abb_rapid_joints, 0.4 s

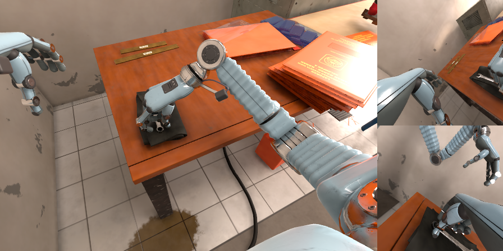R joints 39 37 -7 100 83 -88 -51, 513 -98 42, 0 0 -100, 10 100 0, 12, tips 17 63 127, 16 114 127, 6 69 81, -9 63 72, -20 61 62. L joints 57 29 -3 126 35 -111 24, 570 101 222, 0 0 -100, -95 31 0, 108, tips 16 -23 126, 25 -155 127, 7 -155 127, -11 -156 122, -28 -156 103. Torso joints 247. Camera 168 -32 476, 56 -26 -79, -43 -90 0
T_ROB_R: MoveAbsJ [38.5,37.1,-7.2,99.8,83.4,-87.9,-50.7], vmax, fine, tool0;
T_ROB_R: g_MoveTo 11.8;
T_ROB_R: Set_thumb [16.9,63.4,127.1];
T_ROB_R: Set_index [16.3,114.2,127.4];
T_ROB_R: Set_middle [6.4,69.3,81.3];
T_ROB_R: Set_ring [-9.0,62.8,71.9];
T_ROB_R: Set_little [-20.3,60.8,62.5];
T_ROB_L: MoveAbsJ [56.9,29.3,-3.3,125.6,35.4,-111.0,23.7], vmax, fine, tool0;
T_ROB_L: g_MoveTo 108.0;
T_ROB_L: Set_thumb [16.1,-22.9,126.4];
T_ROB_L: Set_index [24.9,-155.2,127.3];
T_ROB_L: Set_middle [6.5,-155.1,127.3];
T_ROB_L: Set_ring [-11.4,-155.8,122.5];
T_ROB_L: Set_little [-28.0,-155.7,103.1];
Set_torso [246.9];

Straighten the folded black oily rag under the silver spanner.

T_ROB_R: MoveAbsJ [37.7,36.8,-7.5,99.2,82.8,-87.1,-51.8], vmax, fine, tool0;
T_ROB_R: g_MoveTo 11.4;
T_ROB_R: Set_thumb [16.0,63.6,127.0];
T_ROB_R: Set_index [16.3,114.4,127.4];
T_ROB_R: Set_middle [6.9,68.3,81.3];
T_ROB_R: Set_ring [-9.1,62.8,71.7];
T_ROB_R: Set_little [-20.6,60.7,62.3];
